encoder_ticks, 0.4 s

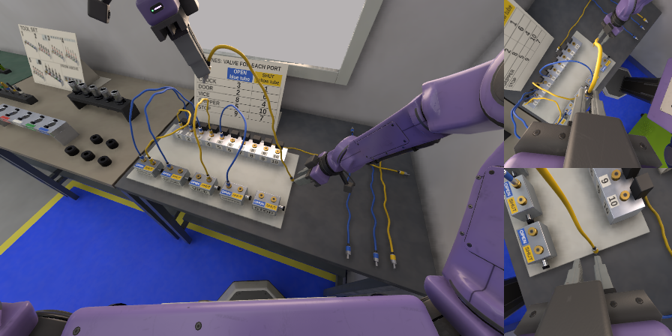R joints 146 4 -2 120 -123 28 51, 479 -183 942, 25 39 -89, 85 -53 1, 25. L joints 160 12 32 74 27 -101 -26, 503 87 1311, 4 -34 -94, -99 -11 0, 11. Torso joints 778. Base. Camera 124 0 1485, 60 -2 -80, -3 -100 0
3707,2094,2030,3418,650,2365,2631,25,3864,2188,2415,2886,2356,902,1747,11,778,0,0,2048

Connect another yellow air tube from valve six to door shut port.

3641,1983,1977,3278,423,2551,2629,25,3864,2189,2415,2887,2356,903,1747,0,778,0,0,2048
